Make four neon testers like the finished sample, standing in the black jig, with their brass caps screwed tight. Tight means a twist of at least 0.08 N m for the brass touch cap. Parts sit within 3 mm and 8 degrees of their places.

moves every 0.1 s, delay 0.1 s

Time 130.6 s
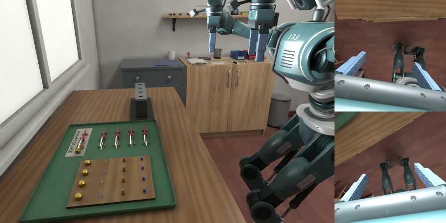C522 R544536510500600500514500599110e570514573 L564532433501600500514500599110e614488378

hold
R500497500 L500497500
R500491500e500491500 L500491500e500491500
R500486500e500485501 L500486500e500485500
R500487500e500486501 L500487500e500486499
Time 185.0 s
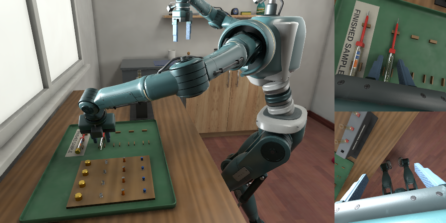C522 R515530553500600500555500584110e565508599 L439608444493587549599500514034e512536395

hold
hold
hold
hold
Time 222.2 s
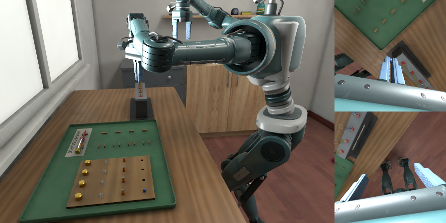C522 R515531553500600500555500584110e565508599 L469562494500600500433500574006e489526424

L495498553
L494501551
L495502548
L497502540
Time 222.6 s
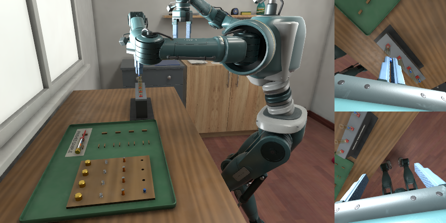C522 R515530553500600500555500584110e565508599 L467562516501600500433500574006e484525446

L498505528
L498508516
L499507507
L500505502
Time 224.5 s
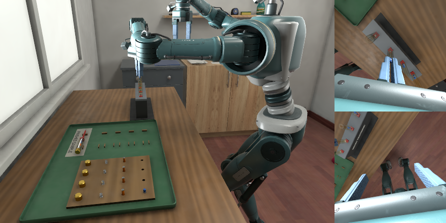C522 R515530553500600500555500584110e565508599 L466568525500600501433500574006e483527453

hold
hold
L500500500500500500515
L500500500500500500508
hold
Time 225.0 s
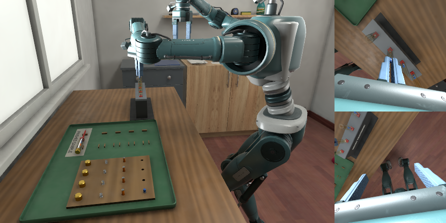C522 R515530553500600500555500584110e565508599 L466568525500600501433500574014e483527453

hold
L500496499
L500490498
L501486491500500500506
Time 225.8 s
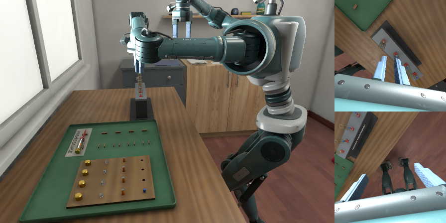C522 R515531553500600500555500584110e565508599 L468562512500600501433499574020e485525441

L506502446
L506503446
L506505447
L506508448
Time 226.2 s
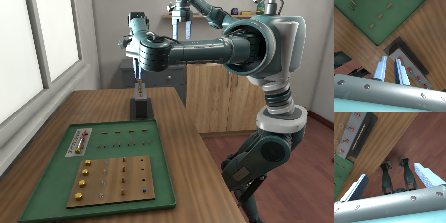C522 R515531553500600500555500584110e565508599 L471563488500600501433499574020e492527419

L507511450
L507513451
L506515450
L506516450
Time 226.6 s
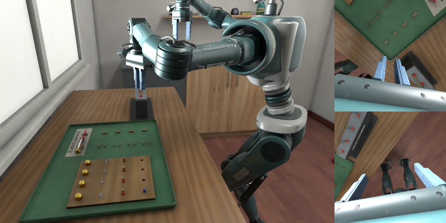C522 R515530553500600500555500584110e565508599 L474569466500600501433499574020e506527399

L505516451
L505516451
L506516449e541495473
L506516448e542496477
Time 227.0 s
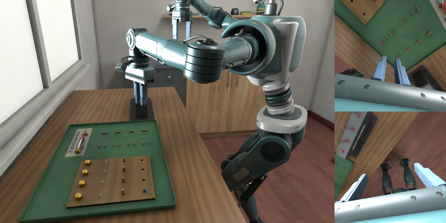C522 R515531553500600500555500584110e565508599 L476576444500600501433500574020e524525386

L505516447
L504516448
L504516450
L504515451
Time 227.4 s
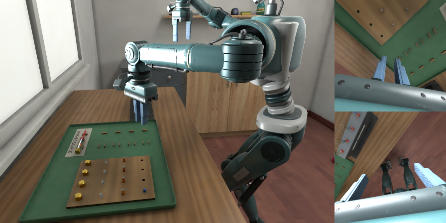C522 R515530553500600500555500584110e565508599 L479583421500600501433499574020e541522379

L505516452e526498494
L506516452e525501495
L507516450
L506515451
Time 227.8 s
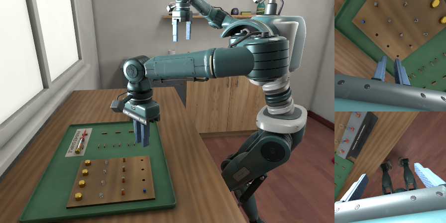C522 R515531553500600500555500584110e565508599 L481590399500600501433499574020e552521377

L505515453
L504515457
L503513464
L502513475e500504500
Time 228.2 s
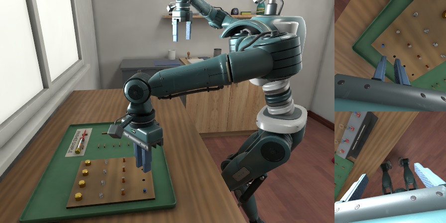C522 R515530553500600500555500584110e565508599 L483597380500600501433499574020e555521377

L501514487e498505500
L501513494e497504500
L500508498e497501500
L500504500e498501500
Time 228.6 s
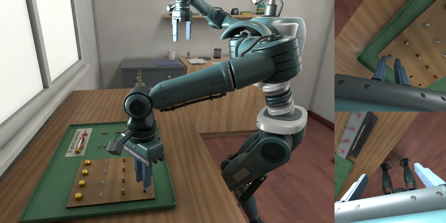C522 R515530553500600500555500584110e565508598 L484602377500600501433500574020e555522377

Le500501500
hold
L500500500
hold
hold
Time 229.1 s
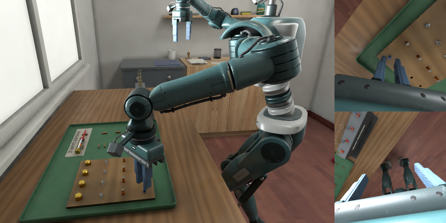C522 R515530553500600500555500584110e565508598 L484602377500600501433500574020e555523377

L500505500
L500509500
L500511500
L501510499
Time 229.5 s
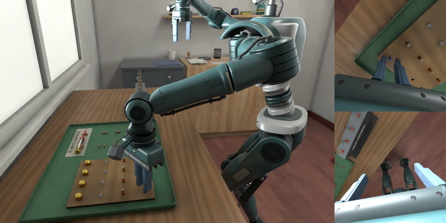C522 R515530553500600500555500584110e565508598 L484606377500600501433500574020e554523377

L501507499
L500504500
hold
hold
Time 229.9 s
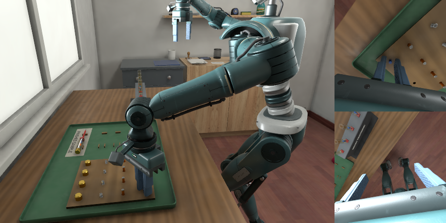C522 R515530553500600500555500584110e565508598 L484608376500600501433500574020e553523377

L500500500500500500480
hold
hold
hold
hold
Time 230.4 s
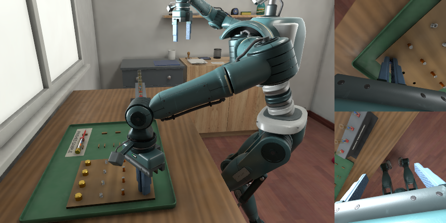C522 R515530553500600500555500584110e565508598 L484608376500600501433500574006e553523377

hold
L500499500
L500493500
L500485501
L499477508
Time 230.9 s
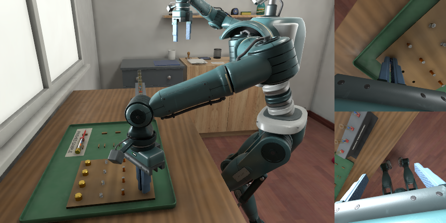C522 R515530553500600500555500584110e565508598 L484604377500600501433500574006e554522377

L498473518e503497500
L497476533e499499500
L496481545e496500500
L495484550
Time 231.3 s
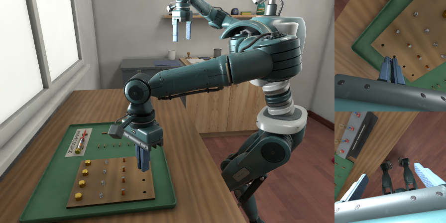C522 R515530553500600500555500584110e565508599 L483594390500600500433500574006e554521377

L494484552
L494484553
L494484551
L493483552
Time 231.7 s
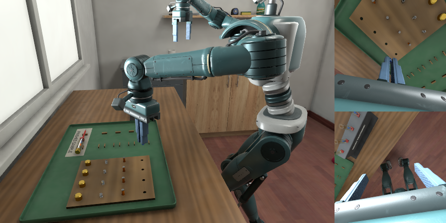C522 R515531553500600500555500584110e565508599 L480587413500600500433500574006e546521378

L493483553e466508509
L494483553e463510512
L494483551
L495483552
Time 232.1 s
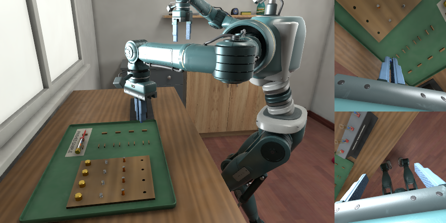C522 R515530553500600500555500584110e565508599 L477579436500600500433500574006e530524383

L496484552
L496484551
L496484552
L495483552
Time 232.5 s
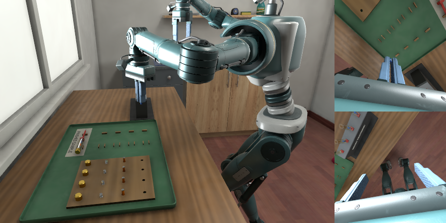C522 R515530553500600500555500584110e565508599 L475572459500600500433500574006e511527395

L494482551
L493482552
Re500500500 L492483553e468496545
L492487553
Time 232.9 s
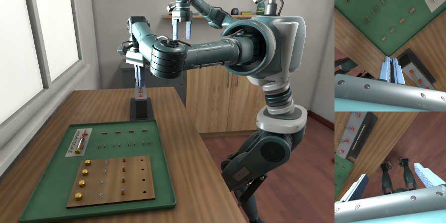C522 R515531553500600500555500584110e565508599 L472564482501600500433500574006e495527413

L492492553
L494498549
L496501544
L498505531
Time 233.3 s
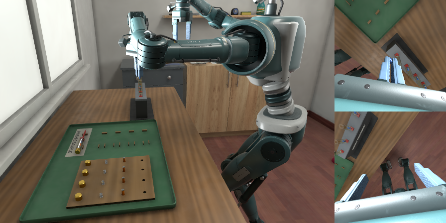C522 R515531553500600500555500584110e565508599 L469562504501600500433500574006e486526434

L499508518
L499508508
L500505502
L500503500
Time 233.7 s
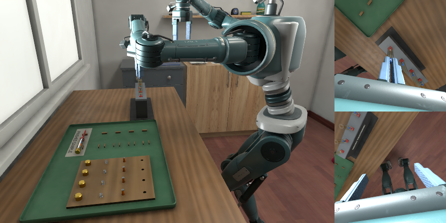C522 R515530553500600500555500584110e565508599 L468565509500600501433500574006e485527438

hold
hold
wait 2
L500501500
L500502500
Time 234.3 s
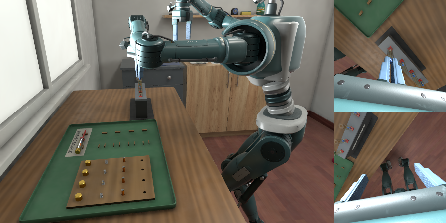C522 R515530553500600500555500584110e565508599 L468565509500600501433500574006e485527438

L500503500
L499503499
L499504499
L500505500
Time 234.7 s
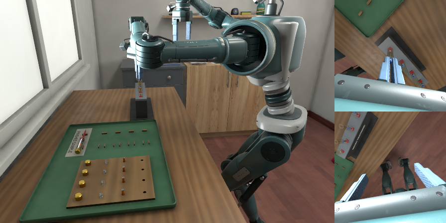C522 R515530553500600500555500584110e565508599 L468567508500600501433500574006e485528437

hold
hold
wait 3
L500500500500500500514
L500500500500500500508
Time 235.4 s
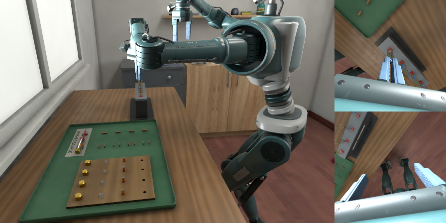C522 R515530553500600500555500584110e565508599 L468568509500600501433500574006e485528437

hold
hold
L500496500
L500490499
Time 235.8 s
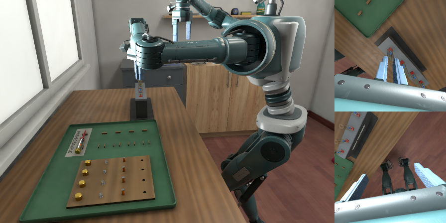C522 R515530553500600500555500584110e565508599 L468568509500600501433500574014e485528437

L500487492500500500506
L500488482
L499492469
L499498457
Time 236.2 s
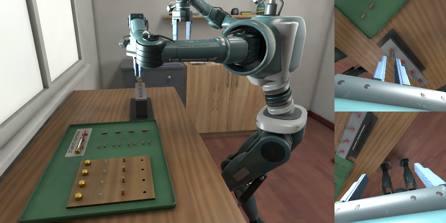C522 R515531553500600500555500584110e565508599 L468562503500600501433500574020e487526431

L499504450
L498509450
L498513452
L498517453
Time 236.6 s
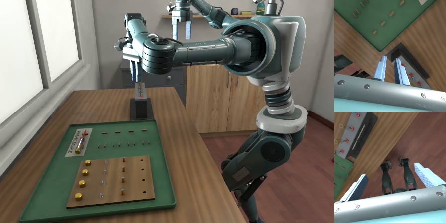C522 R515530553500600500555500584110e565508599 L468565482500600501433499574020e496528412

L498520454
L497521453
L497522453
L499522453
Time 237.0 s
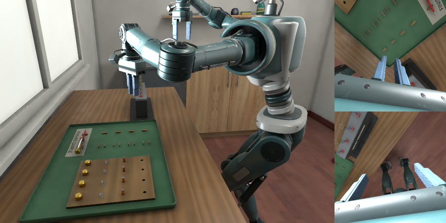C522 R515531553500600500555500584110e565508599 L467574461500600501433500574020e509528397

L499521454
L498521454
L497522455
L497522454e523496485
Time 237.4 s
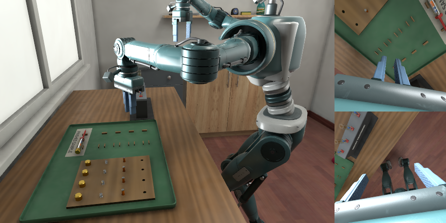C522 R515530553500600500555500584110e565508599 L466583440500600501433500574020e521525388

L497521454e521498488
L498519454
L499518459
L499517468
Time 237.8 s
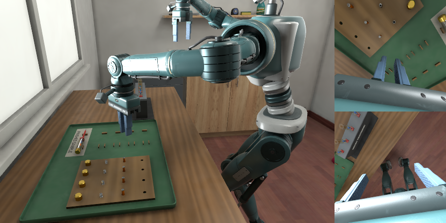C522 R515530553500600500555500584110e565508599 L465592420500600501433500574020e530524383

L499516478
L499515488
L500513495
L500508499
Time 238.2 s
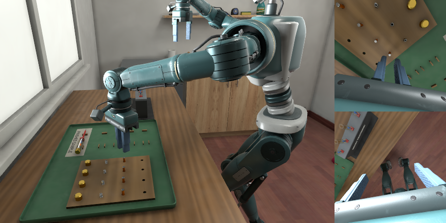C522 R515530553500600500555500584110e565508599 L465599412500600501433500574020e531523383

L500503499
L499501500
hold
L500500500
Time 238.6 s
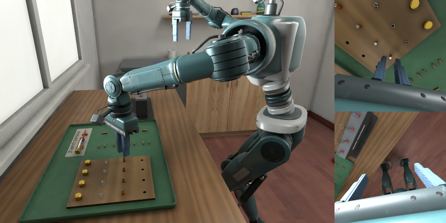C522 R515530553500600500555500584110e565508599 L465601412500600501433500574020e530523383

hold
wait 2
L500506500
L499512500
L499513500
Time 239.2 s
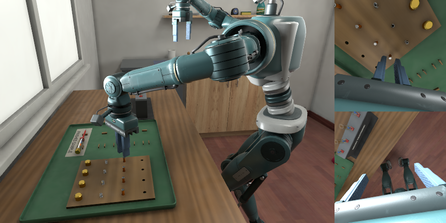C522 R515530553500600500555500584110e565508599 L465603412500600501433500574020e530523383

L500511500
L500508500
L499505500
hold
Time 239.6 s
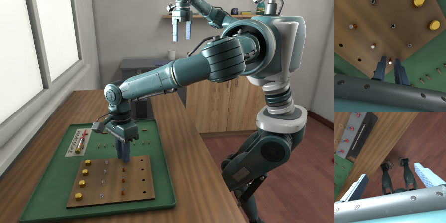C522 R515530553500600500555500584110e565508599 L465607412500600501433500574020e528524384

hold
L500500500500500500480
hold
hold
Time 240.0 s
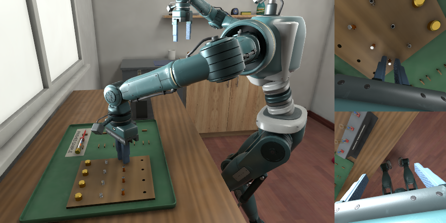C522 R515530553500600500555500584110e565508599 L464607412500600501433500574009e528524384

hold
hold
hold
L500499500
L501493500
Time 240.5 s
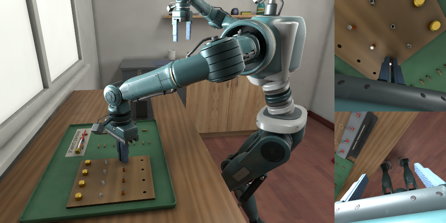C522 R515530553500600500555500584110e565508599 L464607412500600501433500574006e528524384

L501485501
L499477507
L499472515
L499473528
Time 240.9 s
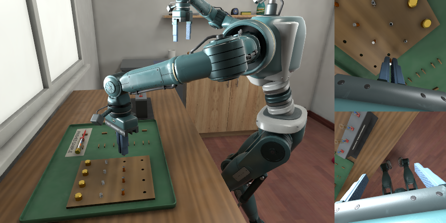C522 R515530553500600500555500584110e565508599 L464598415500600501433500574006e530523383

L499476539
L500478545
L500478548
L500478548
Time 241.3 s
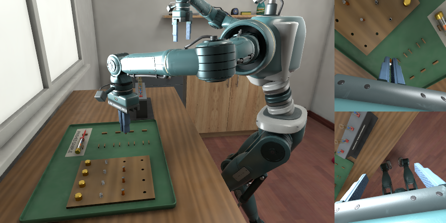C522 R515530553500600500555500584110e565508599 L464588434500600500433500574006e522525387

L500479546
L499479547
L499479549
L499479550
